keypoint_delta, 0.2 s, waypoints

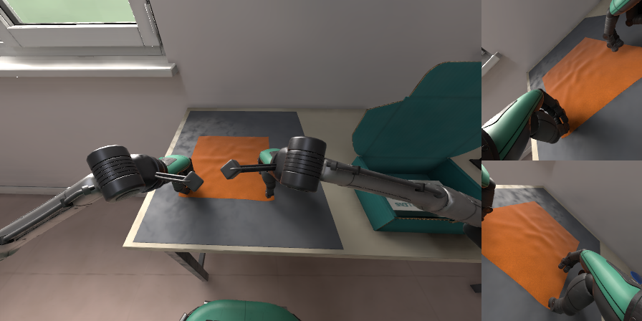R 63 370 261, 0 100 2, -6 -2 100, 59, tips 15 10 124, 24 84 125, 7 84 125, -10 40 66, -22 39 60. L -148 380 252, 0 100 2, -15 2 -99, 0, tips 15 -37 124, 20 -48 121, 4 -46 118, -10 -40 66, -21 -39 60. Base. Head 3 34. Camera 395, -1 74 67, 100 1 0

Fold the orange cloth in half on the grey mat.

R500500500500501505500501496t500500500i500500500m500500500r499500500l501500499 L500503500499501499499501499t501501500i500502499m500500500r500500500l500500500 E501500
